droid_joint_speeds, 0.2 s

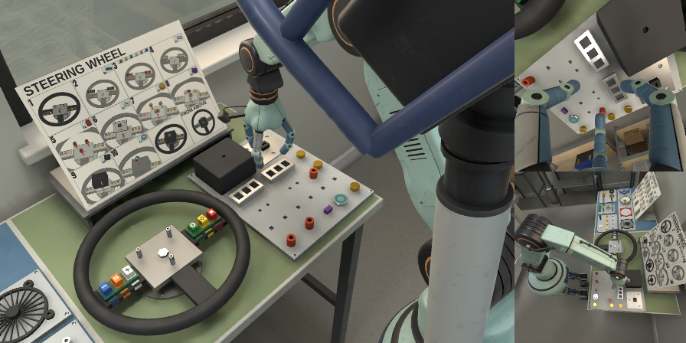R joints 15 24 97 4 50 50, 479 -127 115, 1 1 -100, 38 -92 -1, 68, tips 0 -42 147, 36 21 147, -36 20 147. Torso joints 255. Base. Camera -84 494 823, 51 -53 -68, -75 -66 -5

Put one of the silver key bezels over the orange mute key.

[0.26, 0.20, -0.13, 0.04, -0.02, -0.10, 0.52, 0.000, 0.000, 0.000, 0.000, 0.000, 0.000, 0.000, 0.000, 0.000, 0.000, 0.000, 0.000, 0.00]
